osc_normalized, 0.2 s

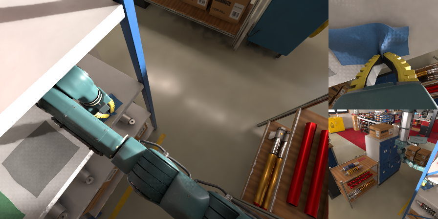R 527 -102 951, 0 0 -100, -18 -98 0, 1. Base. Camera 229 -48 1492, 18 -31 -93, -86 -51 0

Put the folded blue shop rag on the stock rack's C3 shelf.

[-0.004, -0.003, 0.000, -0.002, -0.008, 0.001, 0.68, 0.000, 0.000, 0.000]
